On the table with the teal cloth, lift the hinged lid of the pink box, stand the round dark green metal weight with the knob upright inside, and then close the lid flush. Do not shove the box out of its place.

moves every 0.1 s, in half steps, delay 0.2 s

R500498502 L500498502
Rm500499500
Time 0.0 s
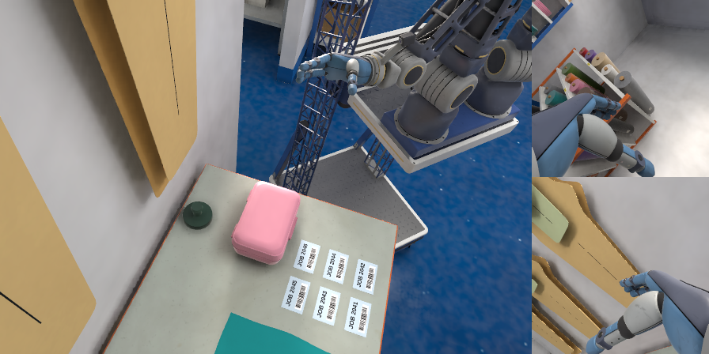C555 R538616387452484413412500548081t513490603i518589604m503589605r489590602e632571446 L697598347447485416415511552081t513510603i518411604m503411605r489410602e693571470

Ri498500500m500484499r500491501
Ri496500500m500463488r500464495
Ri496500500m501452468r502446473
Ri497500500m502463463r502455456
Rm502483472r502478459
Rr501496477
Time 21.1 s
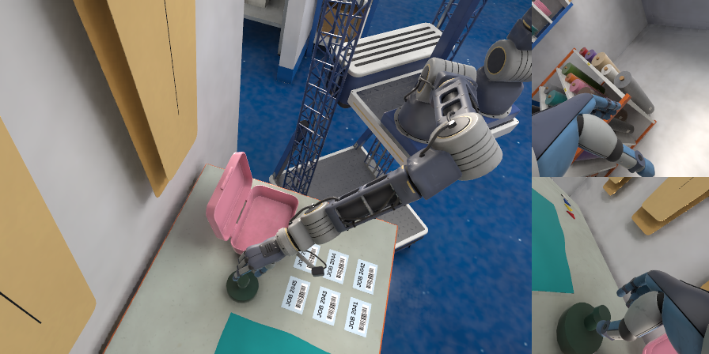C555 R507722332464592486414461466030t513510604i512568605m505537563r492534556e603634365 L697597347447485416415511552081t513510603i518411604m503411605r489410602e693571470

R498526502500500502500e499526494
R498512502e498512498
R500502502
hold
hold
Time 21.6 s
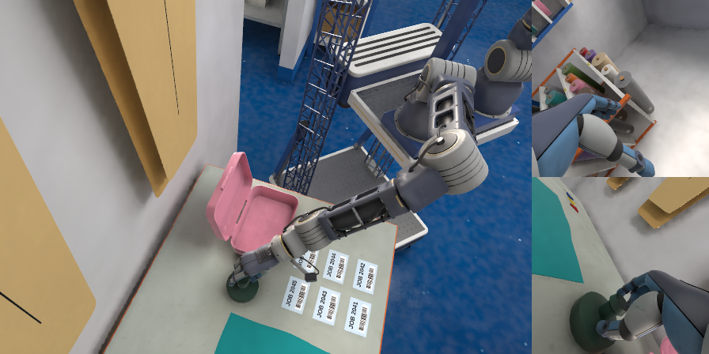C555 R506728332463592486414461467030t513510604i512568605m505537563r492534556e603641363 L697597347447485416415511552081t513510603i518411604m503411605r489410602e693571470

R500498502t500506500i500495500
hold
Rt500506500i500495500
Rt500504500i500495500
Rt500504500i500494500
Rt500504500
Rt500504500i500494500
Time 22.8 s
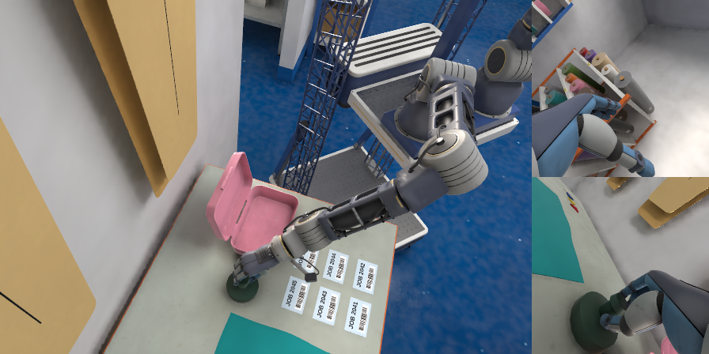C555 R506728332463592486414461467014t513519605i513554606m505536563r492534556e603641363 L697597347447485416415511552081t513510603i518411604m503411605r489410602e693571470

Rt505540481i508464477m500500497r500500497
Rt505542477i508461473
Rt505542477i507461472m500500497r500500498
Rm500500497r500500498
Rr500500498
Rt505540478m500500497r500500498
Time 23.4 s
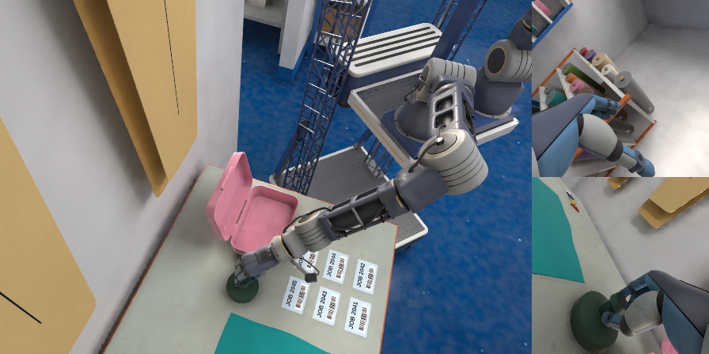C555 R506728332464592486414461466009t513523604i513553605m505537559r492534552e603641363 L697597347447485416415511552081t513510603i518411604m503411605r489410602e693571470

hold
Rm500500497r500500498
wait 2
R500478502m500501498r500501498
R500458504500502500500
R501436512500504500500
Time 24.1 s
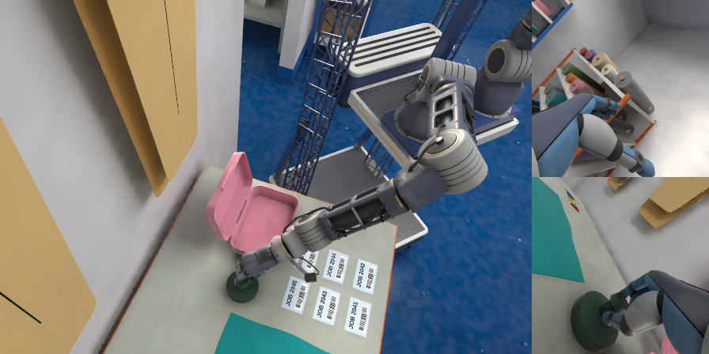C555 R506727332464592486414462467009t513523604i513552605m506537554r492534549e603639363 L697598347447485416415511552081t513510603i518411604m503411605r489410602e693571470

R508424525500506500500
R516418546498508500500i509462474r500501499
R522430564500508498500
R526450581500508498500
R529468587500508498500
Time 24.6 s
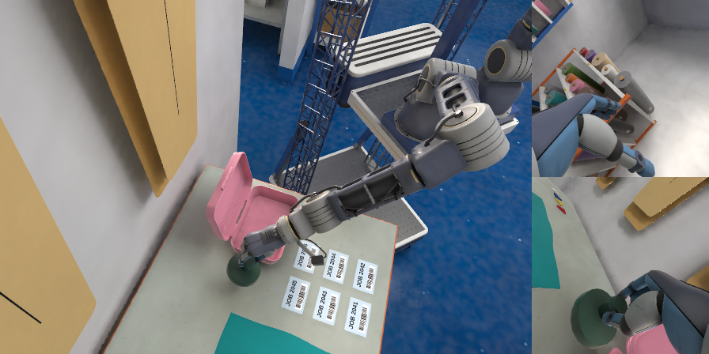C555 R509710342464593488412463472009t512523604i513551605m506538553r492536547e607622369 L697597347447485416415511551081t513510603i518411604m503411605r489410602e693571470

R531482590500508498500
R531492590500508498500
R530500585500508498500t507540477
R527506577502508498500
R520510558502508498500
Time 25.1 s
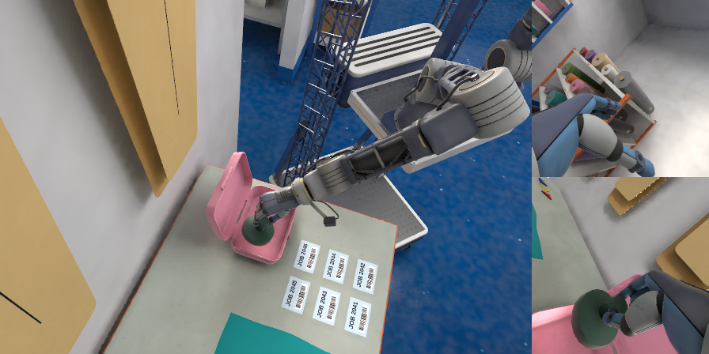C555 R517707365465593491409464478009t512523604i513551605m506538553r492536547e608611375 L697597347447485416415511551081t513510603i518411604m503411605r489410602e693571470

R514512542
R508506523
hold
hold
hold
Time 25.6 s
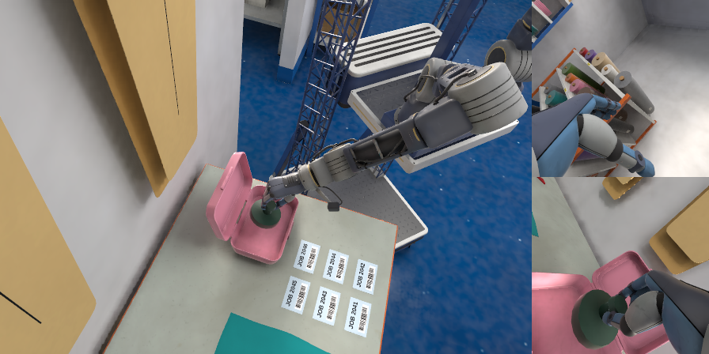C555 R521710374466594493408465481008t512524604i513552605m506538553r492536547e607611375 L697597347447485416415511552081t513510603i518411604m503411605r489410602e693571470

hold
R500518502501502494500
R498540500501502488500
R498550502501500486500e469532493
R498544502501500488500e470530495
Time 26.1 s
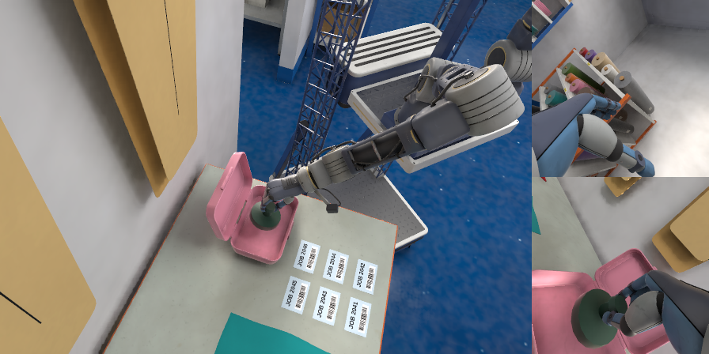C555 R521715374470595494406470482008t512524604i513552605m506538553r492536547e604613375 L697597347447485416415511552081t513510603i518411604m503411605r489410602e693571470

R500534502501500492500
R500522502500500496500
R500514502
R502510502
R502502502
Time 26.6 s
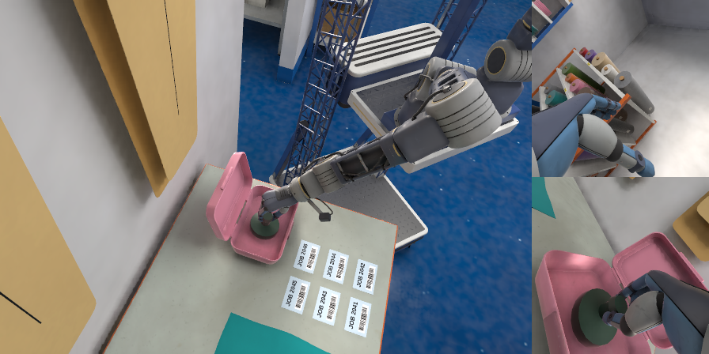C555 R520726374477597495405476482008t512524604i513552605m506538553r492536547e599620373 L697597347447485416415511552081t513510603i518411604m503411605r489410602e693571470

hold
R502498502t508539478
hold
R500494502
hold
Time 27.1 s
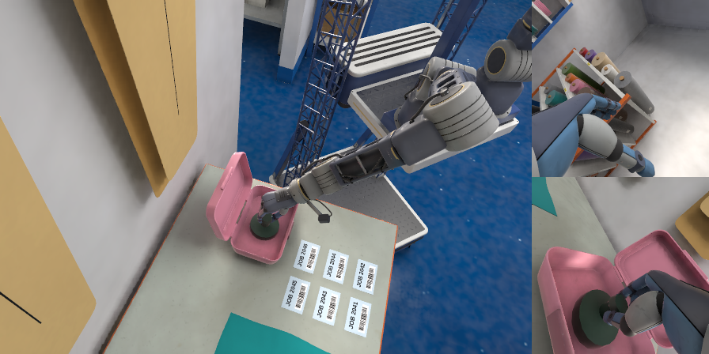C555 R520726374477597495405476481008t512525603i513553605m506538553r492536547e599620373 L697598347447485416415511552081t513510603i518411604m503411605r489410602e693571470

hold
hold
R500494502500500500500
hold
hold
hold
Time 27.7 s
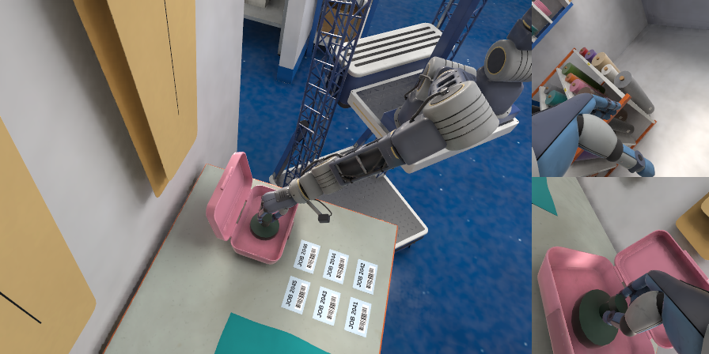C555 R520726374477597495405477481008t512524604i513552605m506538553r492536547e599620373 L697598347447485416415511552081t513510603i518411604m503411605r489410602e693571470

Rt508538479i509463476
R500500502t504520493i504480492
R502500502t500499500i500501500
Rt499498500i499502500
R502498504500500502500t498496500i492504500
Rt499489500i496509500m500499503r500499502
Rt500478500i497524499m500500505r500498505
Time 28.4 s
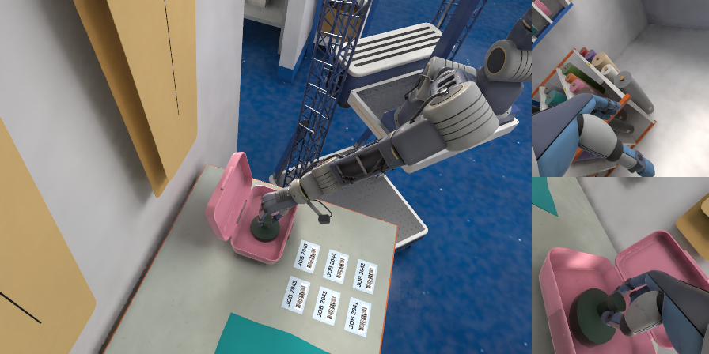C555 R520726374477597495405476481012t513522604i516555606m506538553r492536547e599620373 L697597347447485416415511552081t513510603i518411604m503411605r489410602e693571470

R500500502t500482500i498521499m500500506r500498506
Rt500489500i499512499m500500505r500499505
Rm500500504r500500504
Rm500499503
Rr500500502
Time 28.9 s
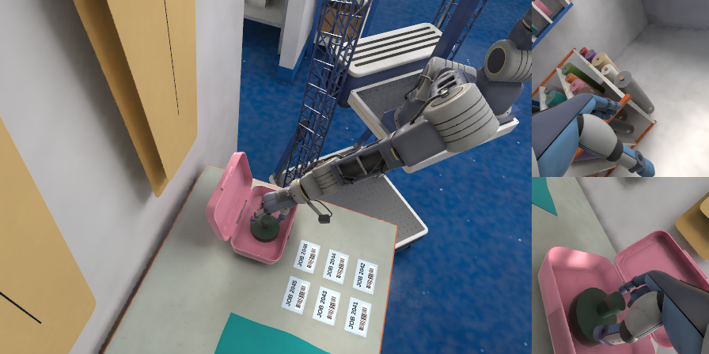C555 R520727374476597495405476481042t512503604i512577605m506537559r492534553e599621372 L697598347447485416415511552081t513510603i518411604m503411605r489410602e693571470

Rt500501500m500500502
R500496502
R500494502
R500474504
R498446504500500504500
R487422507497502510500
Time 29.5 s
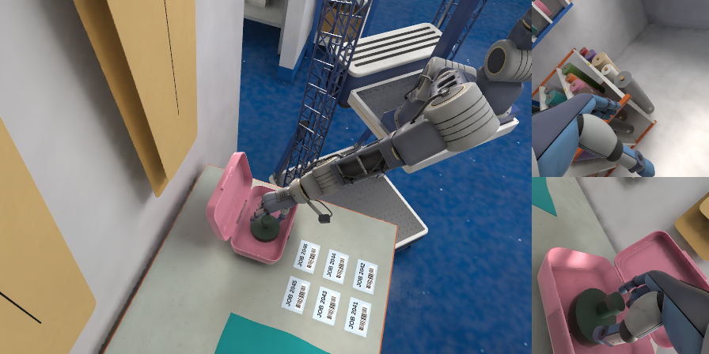C555 R520723374476597495405475481041t512503604i512576605m506537563r492534555e600619373 L697597347447485416415511551081t513510603i518411604m503411605r489410602e693571470

R477412512496504516500
R466410515498504518500
R458412518498504520500
R450420521496506520500
R441432526496506520500
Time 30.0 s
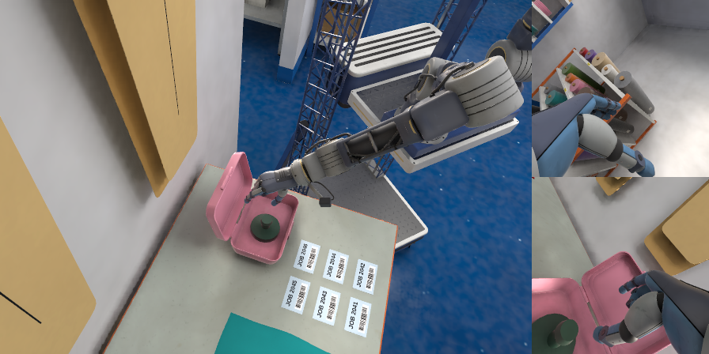C555 R513702377463593494409462484041t512503604i512576605m506537563r492534555e606607378 L697598347447485416415511552081t513510603i518411604m503411605r489410602e693571470

R441456526498504518500
R450484521499502512500
R468500515497502508500
R487502509
hold
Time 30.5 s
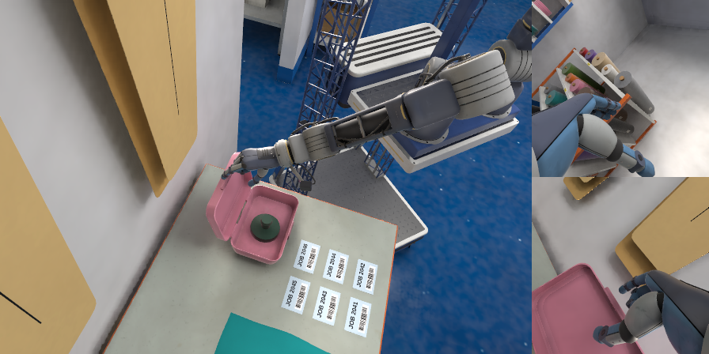C555 R499692382450587494414450489041t512503604i512576605m506537563r492534555e601608380 L697598347447485416415511551081t513510603i518411604m503411605r489410602e693571470

hold
R500500502
R492510503500498500500
R485522507
R491522505
R502514502
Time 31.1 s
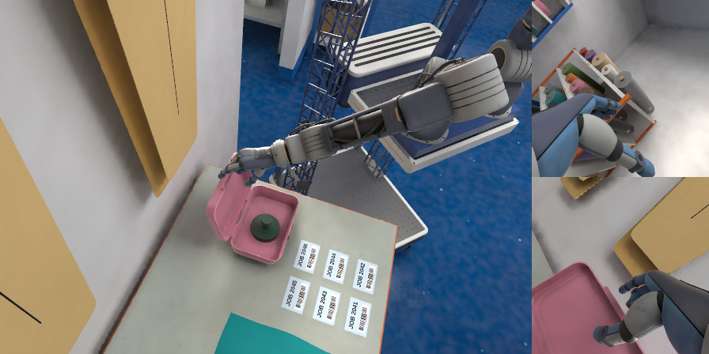C555 R497695382450586493414450488041t512503604i512576605m506537563r492534555e598611379 L697597347447485416415511552081t513510603i518411604m503411605r489410602e693571470

R512504497
R522496496500500504500
R533490493499500508500
R541492490499500510500
R543494488499500512500e551516469
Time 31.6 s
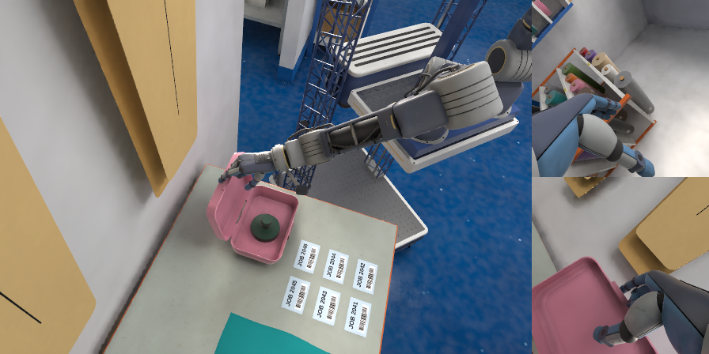C555 R501696381448585493416447488041t512503604i512576605m506537563r492534555e602612376 L697597347447485416415511551081t513510603i518411604m503411605r489410602e693571470

R544498486499500512500
R544502486499500512500
R545504488499500512500
R545508488497500512500
R543512488497500512500
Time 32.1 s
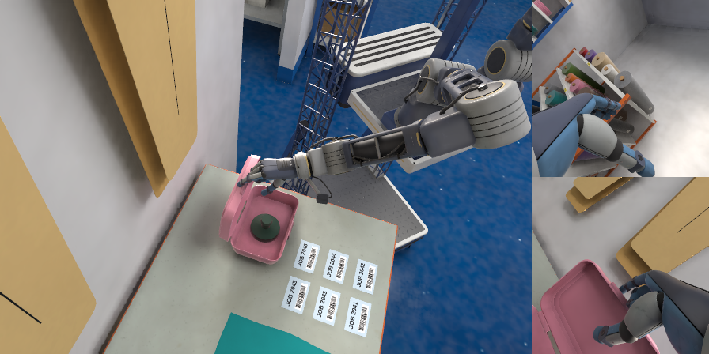C555 R513696377439579492422438489041t512503604i512576605m506537563r492534555e615617369 L697598347447485416415511551081t513510603i518411604m503411605r489410602e693571470

R541514488499500512500
R539516488499500512500
R527514493
R512510497
R506508501
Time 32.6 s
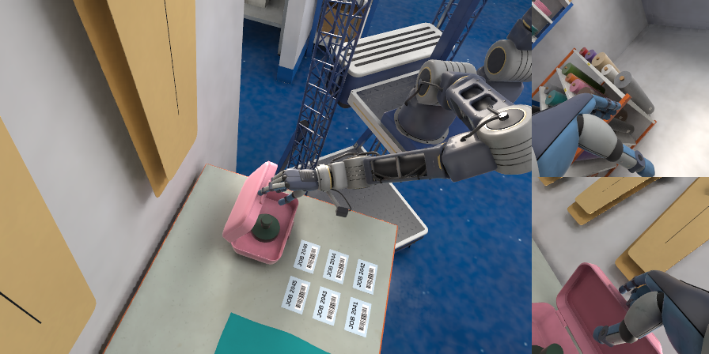C555 R523699373431572491429431490041t512503604i512576605m506537563r492534555e626626363 L697597347447485416415511551081t513510603i518411604m503411605r489410602e693571470

R508510501
R510514497
R513516493500500502500
R517522492
R517526492
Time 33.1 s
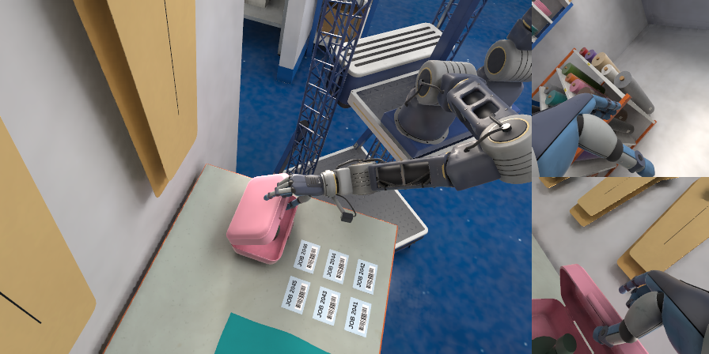C555 R526703372431572491429430490041t512503604i512576605m506537563r492534555e628630361 L697597347447485416415511551081t513510603i518411604m503411605r489410602e693571470

R517530492500500502500
R517532492
R513532493500500502500
R511532493
R511532493500500502500
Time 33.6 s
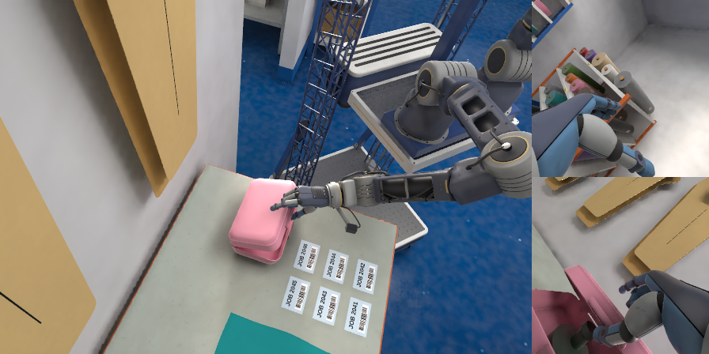C555 R530711370430571491430429490041t512503604i512576605m506537563r492534555e632638359 L697597347447485416415511552081t513510603i518411604m503411605r489410602e693571470

R509530495
R506526497
R504520500
R504516500
R502514500t501501501
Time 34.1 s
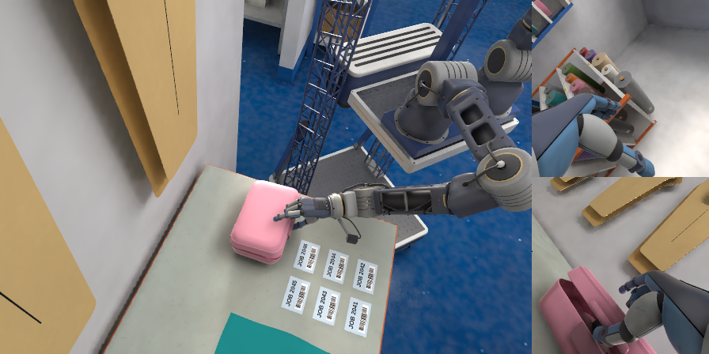C555 R533719368429570491431428490041t512503604i512576605m506537563r492534555e633646357 L697597347447485416415511552081t513510603i518411604m503411605r489410602e693571470

R504510500
R506506501
hold
hold
Rt499499499
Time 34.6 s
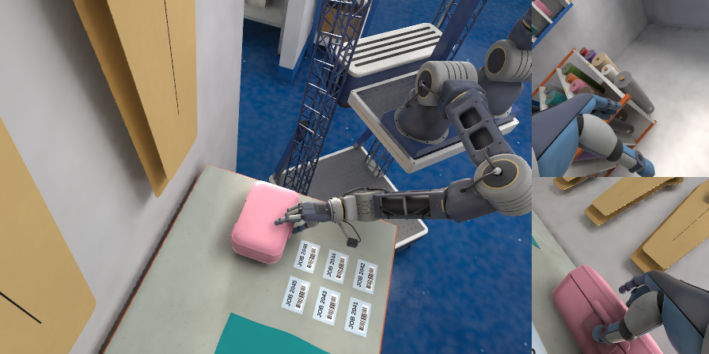C555 R534723367429570491431428490040t513504605i512576605m506537563r492534555e634649356 L697597347447485416415511551081t513510603i518411604m503411605r489410602e693571470

hold
R502498502t500492499i501506500
R514492497498500502500t500486499i501513499
R527484493498502500500
R531466489499502490500
R529448489502500482500
R521432492505500474500
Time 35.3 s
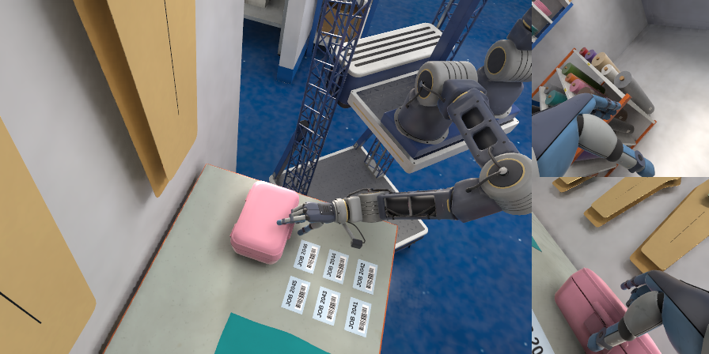C555 R539719365431572490429430491060t513490603i513589604m506537563r492534555e638642358 L697598347447485416415511552081t513510603i518411604m503411605r489410602e693571470

R515424493505500470500
R508428497503500470500
R504440498503500472500
R500464500502500484500
hold
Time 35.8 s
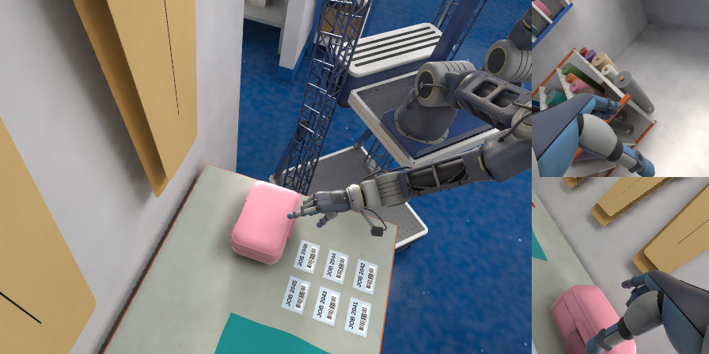C555 R543703363449586493415449489061t513489603i513589604m506537563r492534555e638610372 L697597347447485416415511552081t513510603i518411604m503411605r489410602e693571470

hold
R500498502500500500500
hold
hold
hold
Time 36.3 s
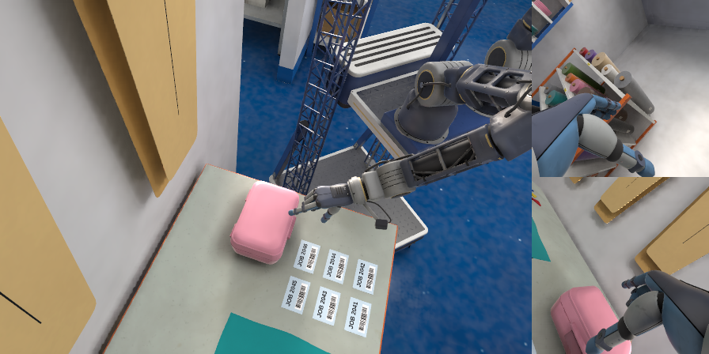C555 R543700363453588493413453488061t513489603i513589604m506537563r492534555e638608373 L697597347447485416415511552081t513510603i518411604m503411605r489410602e693571470

hold
hold
hold
hold
hold
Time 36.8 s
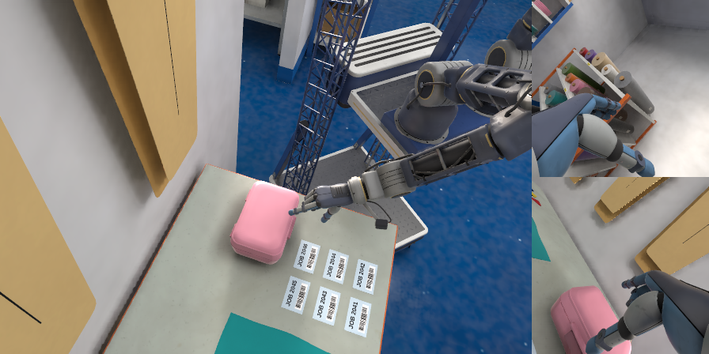C555 R543700363453588493413453489061t513489603i513589604m506537563r492534555e638608373 L697597347447485416415511552081t513510603i518411604m503411605r489410602e693571470

done
